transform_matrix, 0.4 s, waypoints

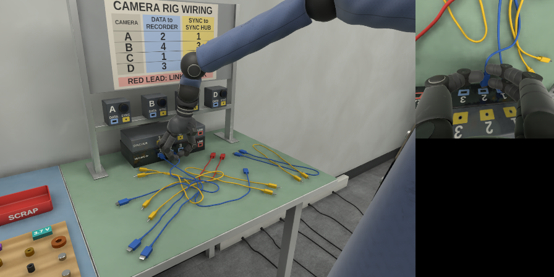R 927 -72 829, 12 15 -98, -3 99 15, 5, tips 0 -13 158, 15 11 161, -15 18 160. Base. Camera 63 336 1296, 78 -50 -38, -53 -85 2
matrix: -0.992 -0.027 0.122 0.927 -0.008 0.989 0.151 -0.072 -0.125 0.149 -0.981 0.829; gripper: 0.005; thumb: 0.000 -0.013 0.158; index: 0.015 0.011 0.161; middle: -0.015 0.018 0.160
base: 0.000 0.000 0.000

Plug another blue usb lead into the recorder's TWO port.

matrix: -0.992 -0.028 0.120 0.922 -0.009 0.989 0.150 -0.071 -0.123 0.148 -0.981 0.829; gripper: 0.000; thumb: 0.000 -0.004 0.153; index: 0.015 0.001 0.155; middle: -0.015 0.009 0.156
base: 0.000 0.001 0.000
